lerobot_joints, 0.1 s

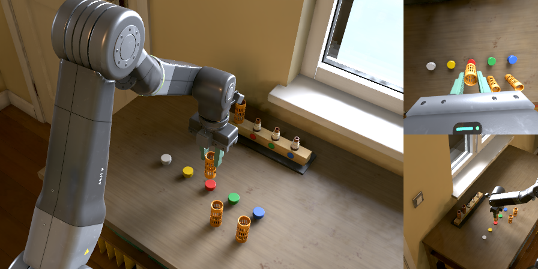R joints -8 36 89 0 55 8, 547 3 119, 0 0 -100, 1 -100 0, 29. Torso joints 455. Base. Camera -86 -402 940, 59 40 -70, 59 -81 3
{"j1.pos": -8.1, "j2.pos": 36.5, "j3.pos": 88.7, "j4.pos": -0.1, "j5.pos": 54.8, "j6.pos": 7.7, "grip.pos": 26, "t1.pos": 455.0, "forward.pos": 0.0, "left.pos": 0.0, "turn_left.pos": 0.0}

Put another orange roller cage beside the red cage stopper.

{"j1.pos": -8.8, "j2.pos": 33.8, "j3.pos": 95.7, "j4.pos": 0.0, "j5.pos": 50.6, "j6.pos": 8.3, "grip.pos": 22, "t1.pos": 455.0, "forward.pos": 0.0, "left.pos": 0.0, "turn_left.pos": 0.0}
